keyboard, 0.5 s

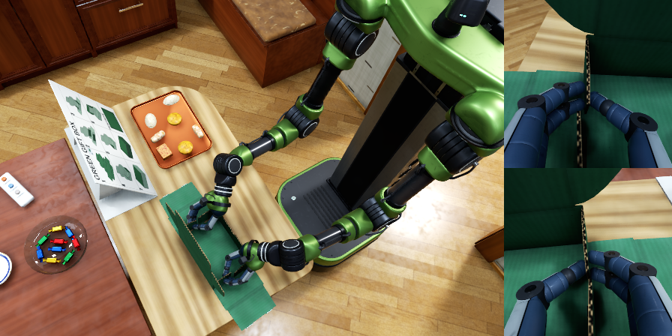R -108 1276 446, -66 60 -45, -57 0 82, 0, tips 0 -8 142, 12 7 144, -12 7 144. L 10 1278 277, -67 61 -42, -53 0 85, 2, tips 0 8 143, 12 -12 146, -12 -10 146. Base. Camera 1319, 6 88 46, 100 -7 0

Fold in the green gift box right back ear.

R> thumb 0 2 -1 L> z31 thumb 0 17 3 index 0 -11 0 middle 0 -13 1
